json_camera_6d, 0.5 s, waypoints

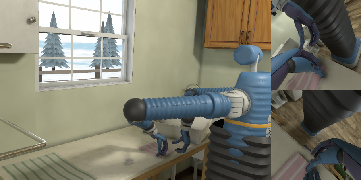R 272 373 1743, -56 60 58, 48 80 -36, 36, tips 15 16 145, 23 67 142, 6 67 143, -11 68 137. L 162 424 1726, -5 99 16, -92 2 -38, 18, tips 15 -26 144, 23 -59 142, 6 -58 142, -11 -58 137. Camera 703, 5 -99 -16
{"right": {"position": [0.272, 0.373, 1.743], "rotation": [0.677, -0.082, 0.731, 0.482, 0.800, -0.358], "gripper": 0.036, "thumb": [0.015, 0.016, 0.145], "index": [0.023, 0.067, 0.142], "middle": [0.006, 0.067, 0.143], "ring": [-0.011, 0.068, 0.137]}, "left": {"position": [0.162, 0.424, 1.726], "rotation": [0.382, 0.169, -0.909, -0.923, 0.021, -0.384], "gripper": 0.018, "thumb": [0.015, -0.026, 0.144], "index": [0.023, -0.059, 0.142], "middle": [0.006, -0.058, 0.142], "ring": [-0.011, -0.058, 0.137]}}

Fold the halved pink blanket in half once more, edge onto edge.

{"right": {"position": [0.272, 0.373, 1.743], "rotation": [0.677, -0.082, 0.731, 0.483, 0.800, -0.358], "gripper": 0.036, "thumb": [0.015, 0.015, 0.145], "index": [0.023, 0.067, 0.142], "middle": [0.006, 0.067, 0.142], "ring": [-0.011, 0.068, 0.137]}, "left": {"position": [0.157, 0.427, 1.724], "rotation": [0.381, 0.168, -0.909, -0.923, 0.019, -0.383], "gripper": 0.000, "thumb": [0.016, -0.058, 0.140], "index": [0.021, -0.041, 0.136], "middle": [0.006, -0.048, 0.139], "ring": [-0.011, -0.050, 0.137]}}
